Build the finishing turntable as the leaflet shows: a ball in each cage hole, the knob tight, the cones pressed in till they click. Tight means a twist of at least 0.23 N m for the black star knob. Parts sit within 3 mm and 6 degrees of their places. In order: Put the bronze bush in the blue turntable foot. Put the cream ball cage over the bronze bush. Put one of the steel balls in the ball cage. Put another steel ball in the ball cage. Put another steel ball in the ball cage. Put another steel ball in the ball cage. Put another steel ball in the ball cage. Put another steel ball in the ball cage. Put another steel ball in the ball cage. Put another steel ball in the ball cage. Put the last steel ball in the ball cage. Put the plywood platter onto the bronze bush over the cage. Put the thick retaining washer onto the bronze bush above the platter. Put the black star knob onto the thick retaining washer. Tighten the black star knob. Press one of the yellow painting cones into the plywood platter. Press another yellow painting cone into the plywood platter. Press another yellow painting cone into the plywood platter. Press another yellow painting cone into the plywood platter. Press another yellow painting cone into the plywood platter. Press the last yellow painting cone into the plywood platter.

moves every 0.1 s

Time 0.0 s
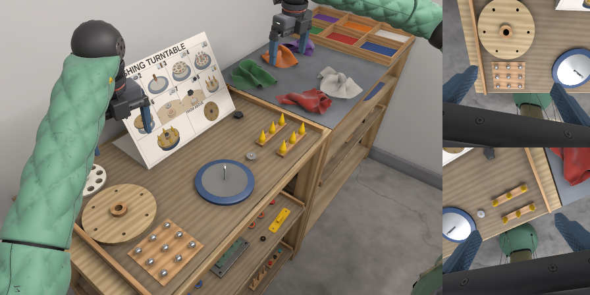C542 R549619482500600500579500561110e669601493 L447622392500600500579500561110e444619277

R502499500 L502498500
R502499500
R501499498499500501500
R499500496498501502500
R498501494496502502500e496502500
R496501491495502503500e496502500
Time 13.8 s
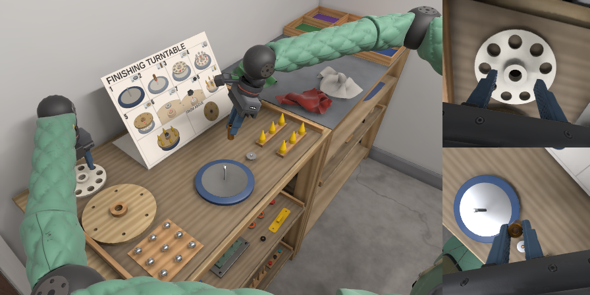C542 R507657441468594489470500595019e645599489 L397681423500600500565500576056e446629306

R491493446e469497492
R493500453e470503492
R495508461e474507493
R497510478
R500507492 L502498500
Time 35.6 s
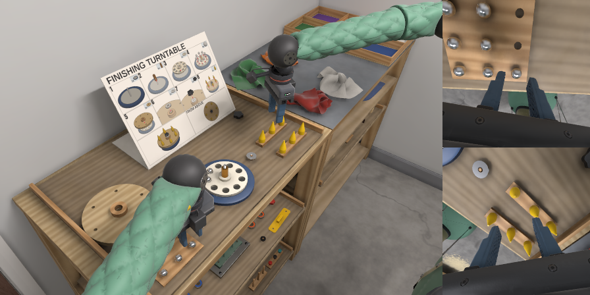C542 R543661467500600500471500596048e666592491 L483679368500600500576500565033e449627247

hold
hold
L502498500
hold
hold
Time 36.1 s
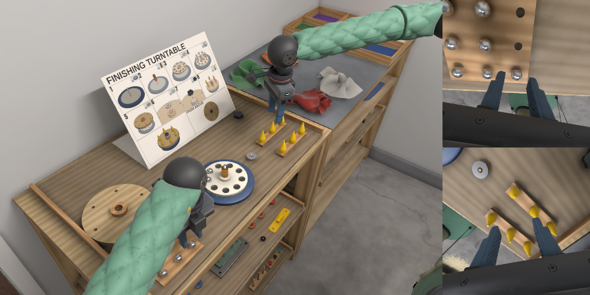C542 R542661467500600500471500596048e666592492 L482680368500600500576500565033e449627246

hold
L501506500
L502514500
L502514500
L502509500
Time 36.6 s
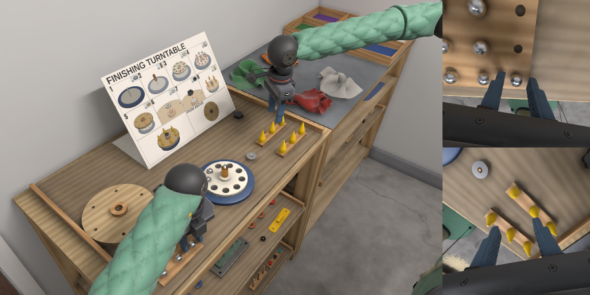C542 R542661467500600500471500596048e666592491 L483686368500600500576500565033e450628246

hold
hold
L501498500500500500466
hold
hold
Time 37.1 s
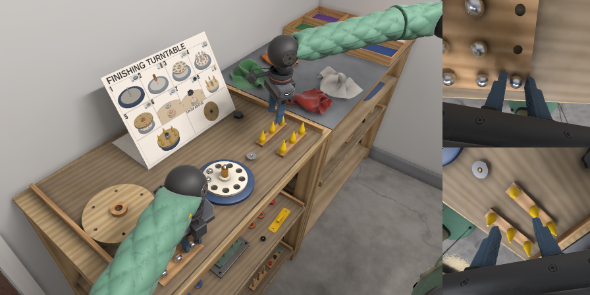C542 R542661467500600500471500596048e666592491 L483686368500600500576500565018e450629246

hold
hold
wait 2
L501494499
L502488502
L506480514
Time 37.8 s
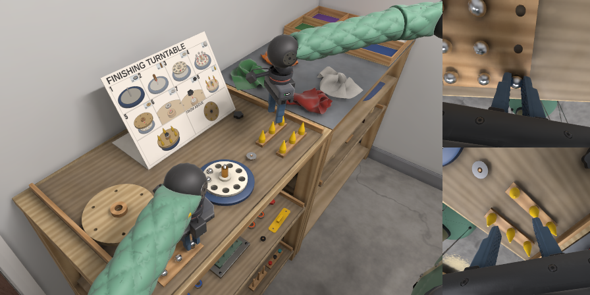C542 R542661467500600500471500596048e666592491 L483684368500600500576500565016e449628247

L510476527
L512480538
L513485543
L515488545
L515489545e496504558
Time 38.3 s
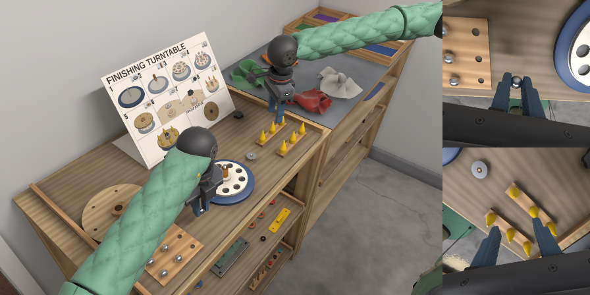C542 R542661467500600500471500596048e666592492 L488675388500600499576500565016e445632271

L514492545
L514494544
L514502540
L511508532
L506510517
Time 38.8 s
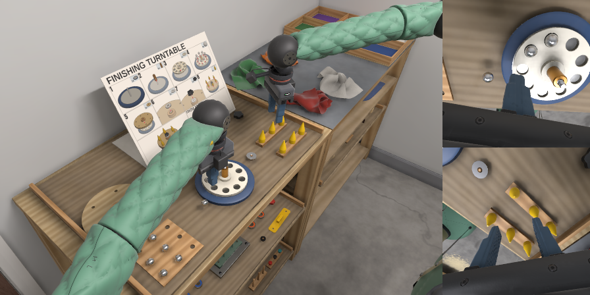C542 R542661467500600500471500596048e666591491 L495675411500600499576500565000e446634296

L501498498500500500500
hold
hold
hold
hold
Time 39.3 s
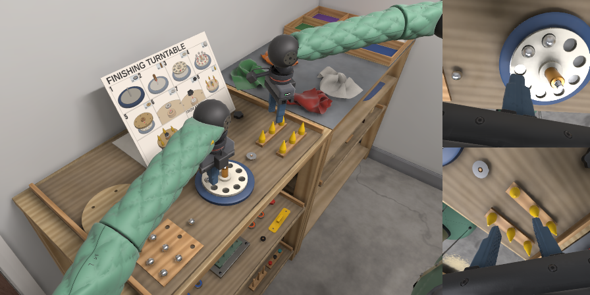C542 R543661467500600500471500596048e666591491 L495675410500600499576500565000e446634296

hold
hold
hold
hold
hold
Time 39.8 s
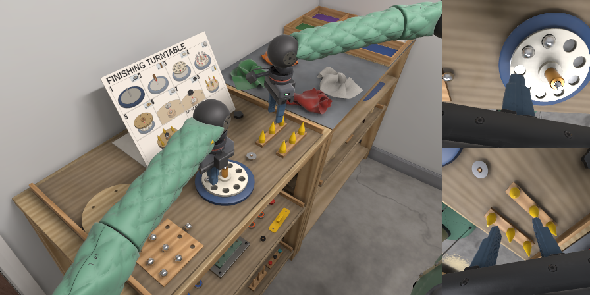C542 R542661467500600500471500596048e666591491 L495675410500600499576500565000e446634296

hold
hold
hold
L495498489
L489497477500500500534
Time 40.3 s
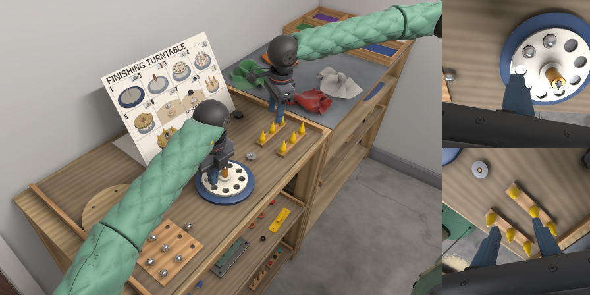C542 R542661467500600500471500596048e666591491 L494675409500600499576500565000e445634294

L483496467
L481497462
L478498459
L480500461
L482507466
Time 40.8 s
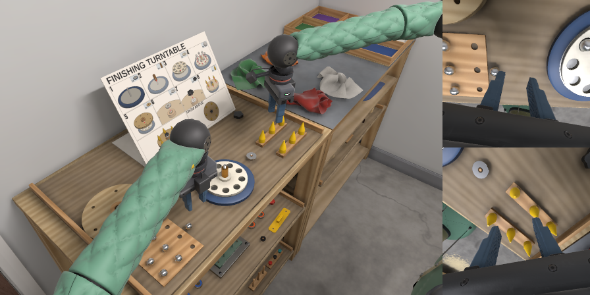C542 R542661467500600500471500596048e666591491 L483675389500600500576500565034e445631269

L488513475501500500500
L493513486
L498509495
L502503500
hold
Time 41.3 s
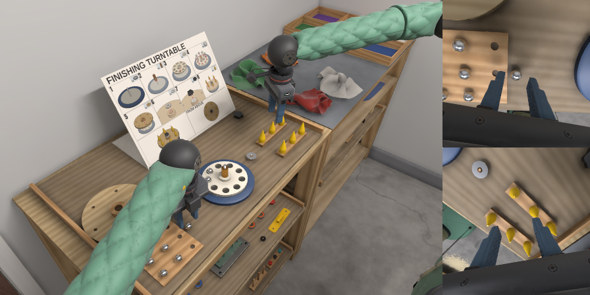C542 R542661467500600500471500596048e666592492 L479681382501600500576499565034e447631260

L501498500
hold
L501500500
L502506500
L502513500499500501500
L502513500
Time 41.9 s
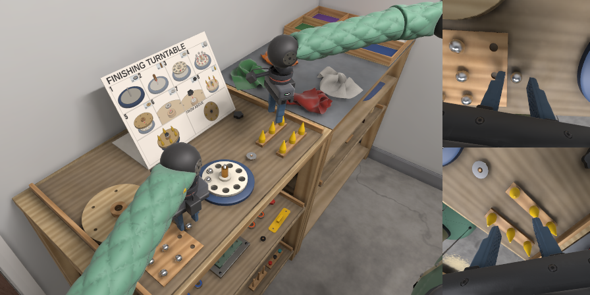C542 R542661467500600500471500596048e666592491 L479684382500600500576500565034e447632260

L502509500
hold
L501500499
L501499500501500500466
hold
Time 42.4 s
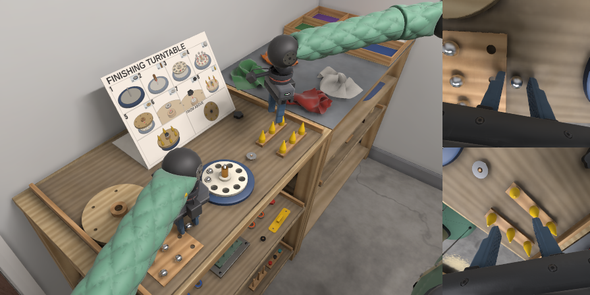C542 R542661467500600500471500596048e666592491 L479687382500600500576500565034e447633260

hold
hold
L502497499
L502493499e499497506
L502487502
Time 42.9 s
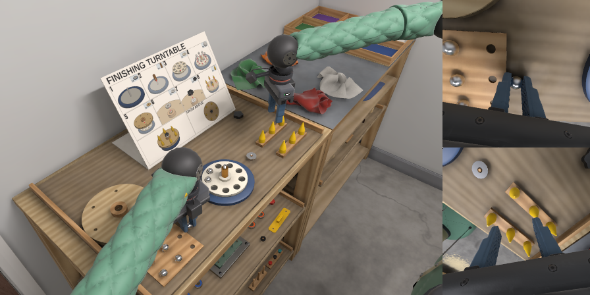C542 R542661467500600500471500596048e666592491 L479686382500600500576500565016e447632260

L507480512
L514475523
L519476533
L522481539
L523486541
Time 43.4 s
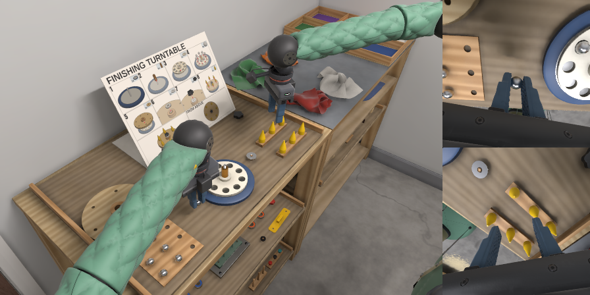C542 R542661467500600500471500596048e666592492 L486676395500600500576500565016e445632277

L523490540
L521498534
L518505528e504506539
L510509515
L504508505
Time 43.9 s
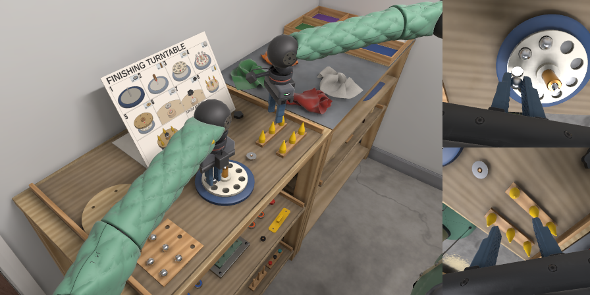C542 R542661467500600500471500596048e666591491 L495676412500600500576500565016e446635297

L501504499500500500500
hold
hold
hold
L501505501
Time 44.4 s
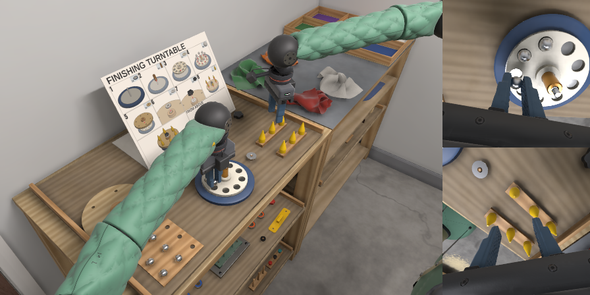C542 R542661467500600500471500596048e666591491 L495678412500600500576500565016e446635297

L501510501
L501510500
L501505499500500500515
L501502499500500500510
hold
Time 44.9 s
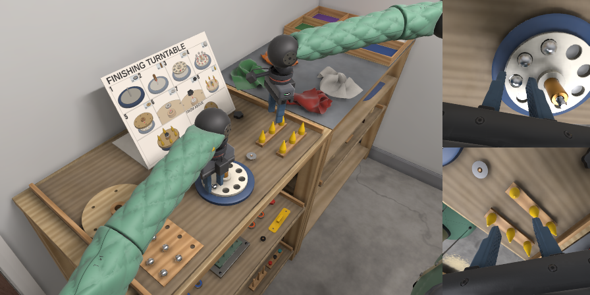C542 R542661467500600500471500596048e666591491 L495682412500600500576500565031e446637297

hold
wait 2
L501497500
L501491500
L500483498
L492478489
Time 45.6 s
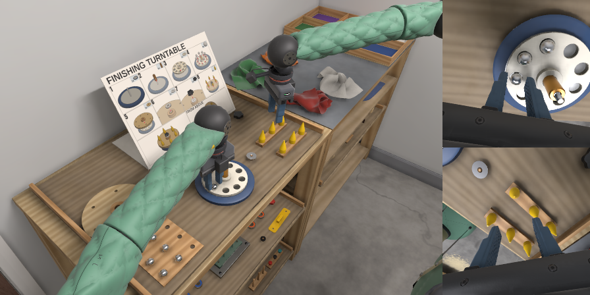C542 R542661467500600500471500596048e666591491 L495680412500600500576500565026e446636297

L482477480500500500507
L475484472
L470492467
L469497466
L469499466
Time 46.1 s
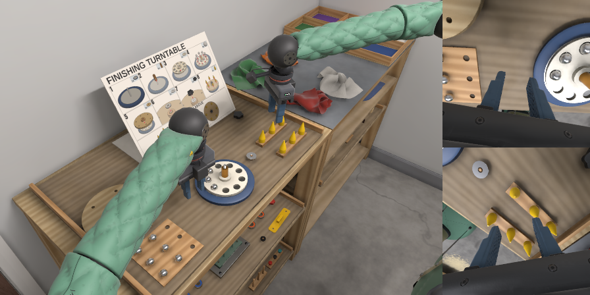C542 R542661467500600500471500596048e666591491 L483673399500600500576500565033e445631277

L468499466
L469499466
L469501466
L470504467e506493467
L474509472e505493473
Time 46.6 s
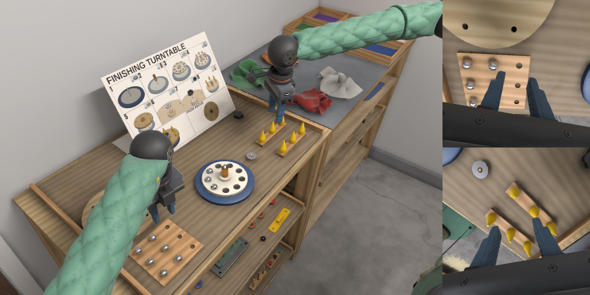C542 R542661467500600500471500596048e666591492 L465674380500600500576500565033e447627254

L479514477e505499480
L490513488e502503492
L498509496e500503502
Le499505505
L501499500
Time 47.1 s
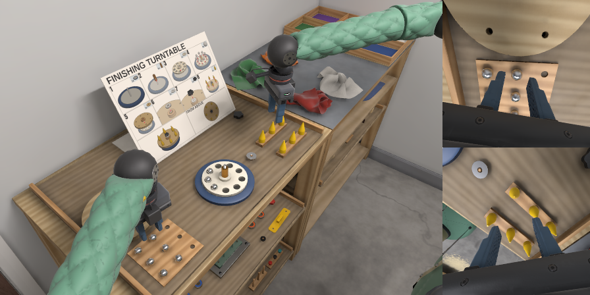C542 R542661467500600500471500596048e666592492 L457680373500600500576500565033e449626247

hold
hold
hold
hold
L502506500
L503514501
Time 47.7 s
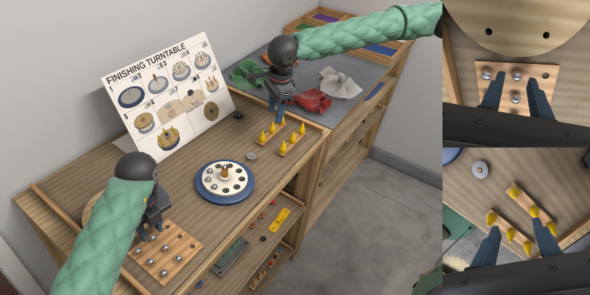C542 R542661467500600500471500596048e666592491 L457683372500600500576500565033e449626247

L502513501
L501508500
L501503499
L502500499
hold
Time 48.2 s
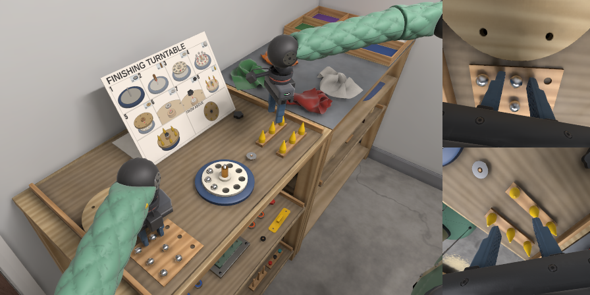C542 R542661467500600500471500596048e666592491 L458686373500600500576500565033e449628247

L501499500500500500466
hold
hold
hold
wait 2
L502495500
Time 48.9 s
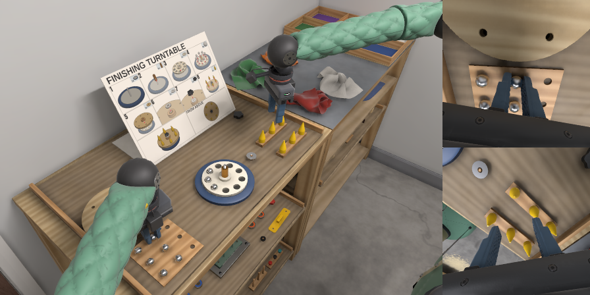C542 R542661467500600500471500596048e666592492 L458686373500600500576500565016e449628247

L502491500
L508484505
L519478514
L529478523
L536483528
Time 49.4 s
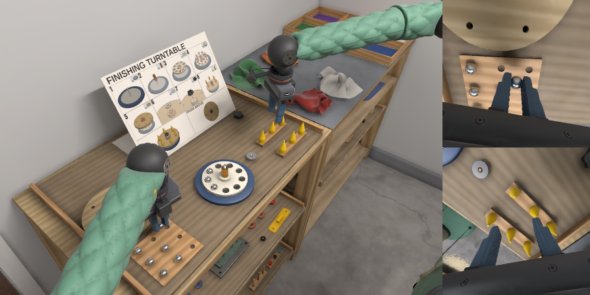C542 R542661467500600500471500596048e666592491 L465678378500600500576500565016e448628254

L539488530
L541490531e494507548
L540491530e495505547
L540492531
L540493530
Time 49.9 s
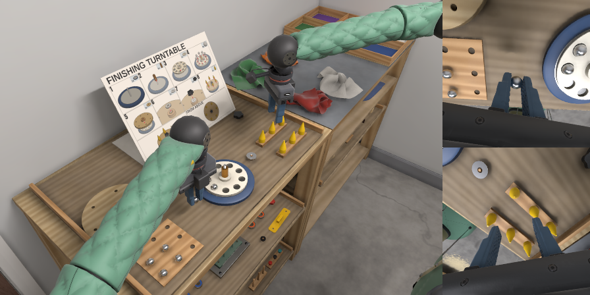C542 R542661467500600500471500596048e666592491 L486674395500600500576500565016e445631277

L540493530
L538498529
L532507525
L523511517
L511510507
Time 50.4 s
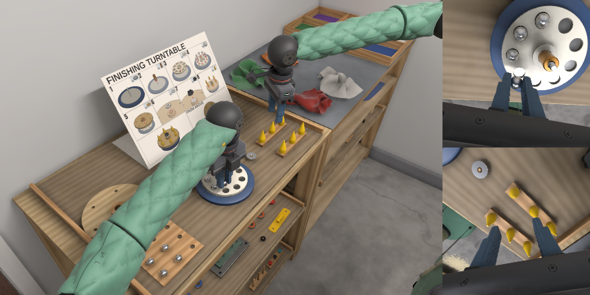C542 R542661467500600500471500596048e666592491 L503676409500600499576500565016e446636298

L503506500
hold
hold
hold
hold
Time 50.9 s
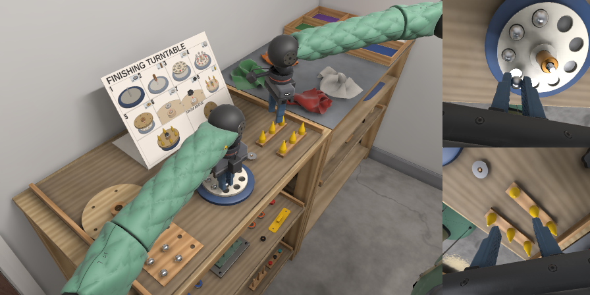C542 R542661467500600500471500596048e666592491 L504678409500600500576500565016e446637299

L501505500
L501510500
L501509500
L501506500500500501515
L501502499500500501510
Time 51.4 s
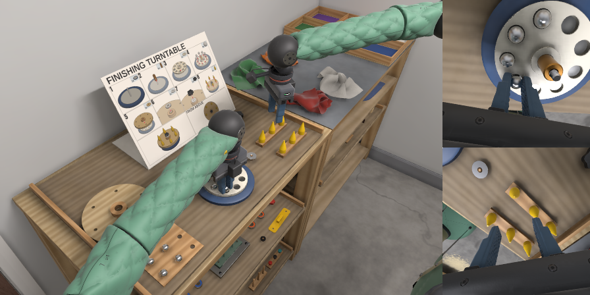C542 R542661467500600500471500596048e666592491 L503682410500600500576500565022e447639299

hold
hold
L501498500
L501491500
L500483498
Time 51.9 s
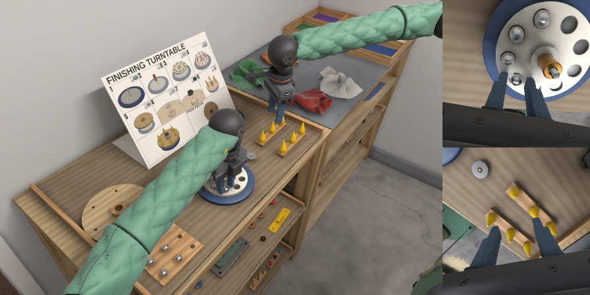C542 R542661467500600500471500596048e666592491 L503680410500600500576501565026e447638299

L491480488
L482480476501500500507
L474485467
L470492464e498489457
L469497463
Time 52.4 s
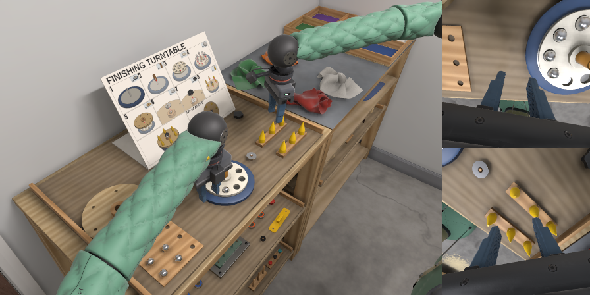C542 R542661467500600500471500596048e666591491 L491673395500600501576500565033e445632281

L469498463
L470499463499500500500
L470498462
L470500462
L470503463
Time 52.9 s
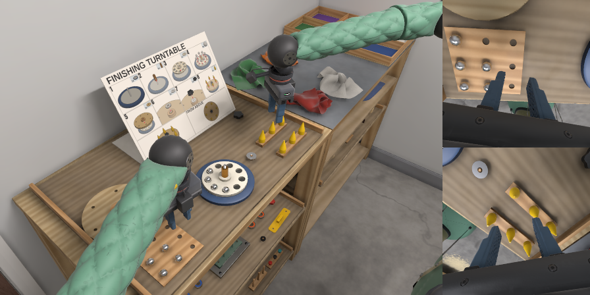C542 R542661467500600500471500596048e666592491 L473674374500600500576500565033e448627253

L474508469
L480513475
L490513486
L497509496
L501504500
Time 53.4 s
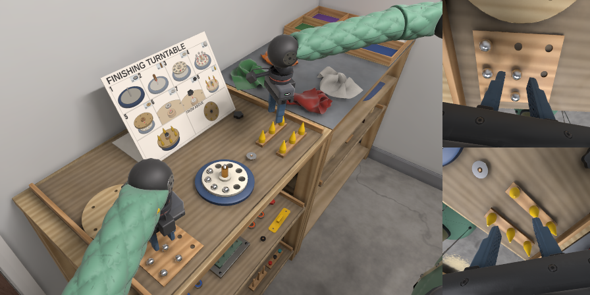C542 R542661467500600500471500596048e666592492 L466680366500600500576500565033e451625241

hold
L502498500
hold
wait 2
L502506500
L502514500
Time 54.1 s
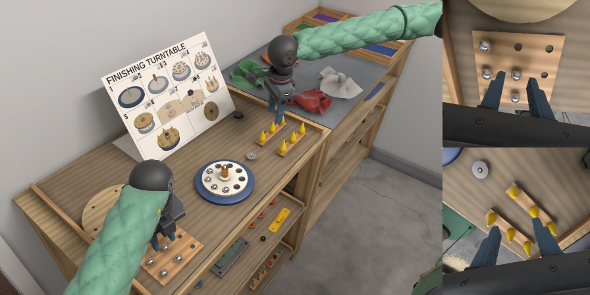C542 R542661467500600500471500596048e666592492 L466681366500600500576500565033e451626240

L502514500
L502509500e498501505
Le498500505
L501499500
hold
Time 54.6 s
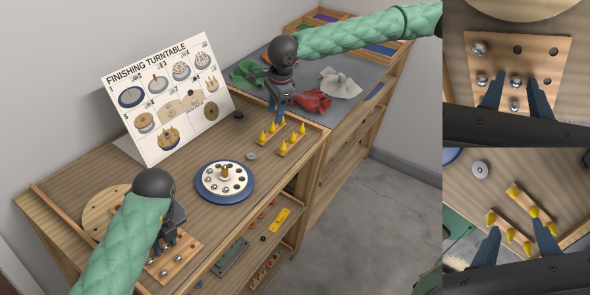C542 R542661467500600500471500596048e666592492 L466686366500600500576500565033e451626241

L501498500500500500466
hold
hold
hold
hold
L502494499
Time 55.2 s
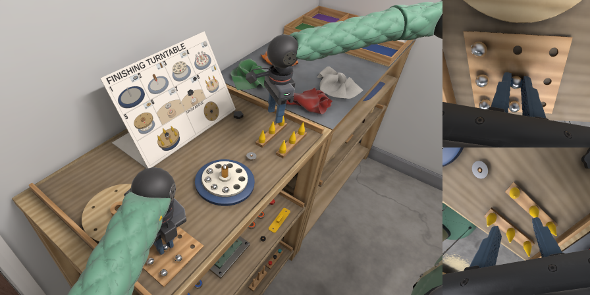C542 R542661467500600500471500596048e666592491 L466686366500600500576500565016e451626241

L503488501
L512481512
L523477524
L531481533
L534487537
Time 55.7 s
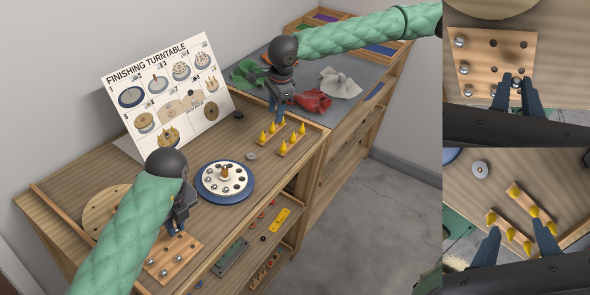C542 R542661467500600500471500596048e666592491 L475678375500600500576500565016e448628252

L535491538
L536492538e493509555
L536493537
L536492538
L537493539
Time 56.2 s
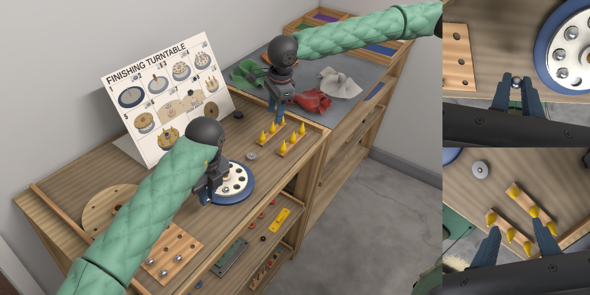C542 R542661467500600500471500596048e666591491 L493674396500600500576500565016e445632281

L536493539
L537494539
L535496536
L532504533
L526510527501500500500
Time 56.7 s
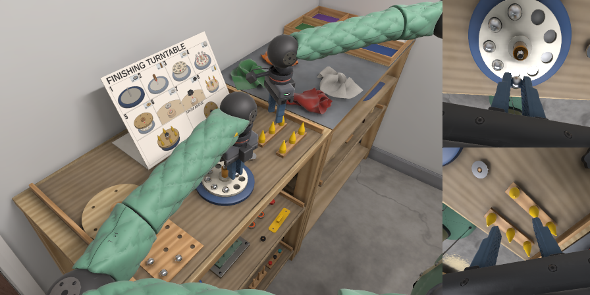C542 R542661467500600500471500596048e666591491 L512673416500600499576501565016e448637310

L515511515
L506508504
L501504499
hold
hold
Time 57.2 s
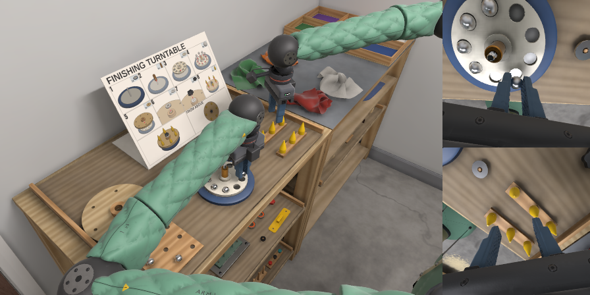C542 R543661467500600500471500596048e666591491 L515678420500600500576500565016e450639315

hold
L500505500
L500510500
L500510500
L501506499500500500515
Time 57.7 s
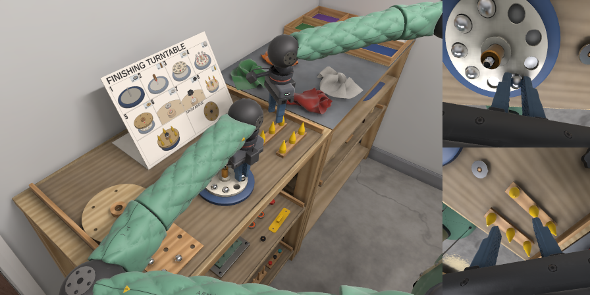C542 R543661467500600500471500596048e666591491 L515682421500600500576500565016e450641314

L501503499500500500510
hold
hold
L501497499
L501491499
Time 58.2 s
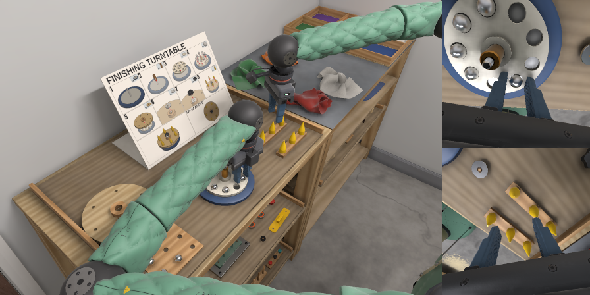C542 R543661467500600500471500596048e666591491 L515682420500600500576500565026e450641314

L501482499
L498470495e497485501
L494460489500500500507
L486464477
L479476466
